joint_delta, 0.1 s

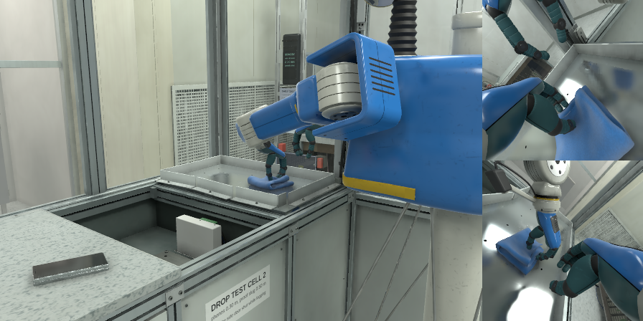R joints 9 20 2 139 9 -109 22, 465 -265 118, 5 -1 -100, 98 -21 5, 30, tips 15 24 124, 21 69 125, 4 70 125. L joints 74 -1 -62 42 94 -63 -57, 553 -213 27, 1 3 -100, 22 97 3, 29, tips 15 -25 125, 21 -68 125, 4 -69 126. Torso joints 567. Base. Camera -297 1019 418, 62 -75 -21, -77 -63 -1

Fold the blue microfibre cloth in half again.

R500500500500500500500501t500500501i500500500m500500500 L502495501491501500496492t500496500i500505500m500505500 B500500500
